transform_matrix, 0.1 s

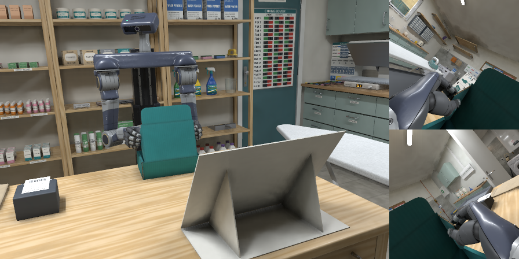R 566 -117 1014, 96 26 -6, 27 -92 30, 0, tips 16 41 124, 22 57 127, 4 52 124, -12 48 121, -27 50 109. L 564 95 1014, 97 -24 -6, -25 -92 -30, 0, tips 16 -40 124, 20 -56 126, 4 -52 126, -12 -48 121, -27 -48 109. Base. Camera 1783 -248 1347, -93 27 -25, 29 96 -3
right matrix: -0.020 0.268 0.963 0.566 0.307 -0.915 0.261 -0.117 0.952 0.301 -0.064 1.014; gripper: 0.000; thumb: 0.016 0.041 0.124; index: 0.022 0.057 0.127; middle: 0.004 0.052 0.124; ring: -0.012 0.048 0.121; little: -0.027 0.050 0.109
left matrix: -0.017 -0.251 0.968 0.564 -0.307 -0.920 -0.244 0.095 0.951 -0.301 -0.062 1.014; gripper: 0.000; thumb: 0.016 -0.040 0.124; index: 0.020 -0.056 0.126; middle: 0.004 -0.052 0.126; ring: -0.012 -0.048 0.121; little: -0.027 -0.048 0.109
base: 0.000 0.000 0.000

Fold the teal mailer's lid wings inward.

right matrix: -0.028 0.282 0.959 0.551 0.311 -0.909 0.277 -0.112 0.950 0.306 -0.063 0.993; thumb: 0.015 0.054 0.119; index: 0.020 0.041 0.121; middle: 0.004 0.051 0.123; ring: -0.012 0.049 0.121
left matrix: -0.023 -0.268 0.963 0.548 -0.313 -0.913 -0.262 0.089 0.949 -0.308 -0.063 0.991; thumb: 0.016 -0.054 0.119; index: 0.020 -0.041 0.121; middle: 0.005 -0.050 0.125; ring: -0.012 -0.047 0.120; little: -0.028 -0.049 0.110
